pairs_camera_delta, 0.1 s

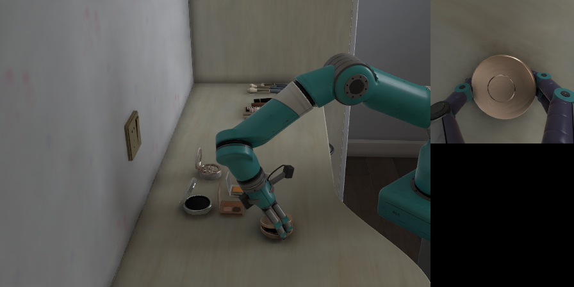R 138 178 1228, 44 74 50, 38 35 -85, 59, tips 0 -38 122, 10 31 122, -10 38 123. Camera 750, -4 -89 -46

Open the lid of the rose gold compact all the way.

position x=-1 y=+2 z=+1 rotation rx=+1.9 ry=+2.9 rz=-5.7 grip=-15 thumb thumb_x=+0 thumb_y=+34 thumb_z=-9 index index_x=+0 index_y=-23 index_z=-5 middle middle_x=+0 middle_y=-33 middle_z=-7
